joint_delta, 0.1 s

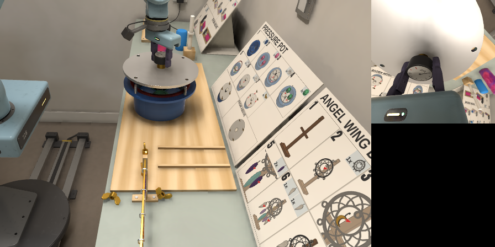R joints 18 32 38 96 -41 70 -38, 569 69 180, 0 0 -100, -71 71 0, 45. Torso joints 447. Base. Camera 565 -737 549, 11 79 -60, 99 -8 8

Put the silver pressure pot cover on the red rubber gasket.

R499497499501498499502490 B500500500
